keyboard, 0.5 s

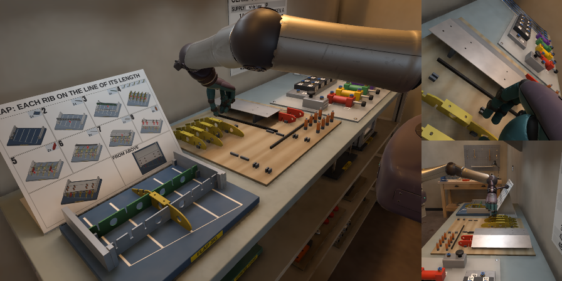R 10 348 903, 2 100 2, 68 -3 73, 24, tips 15 27 124, 24 66 126, 6 67 125, -10 40 66, -21 39 59. Base. Camera 444, -3 46 89, 100 7 0

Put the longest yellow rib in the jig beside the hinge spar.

> a8 f22 w18 x1
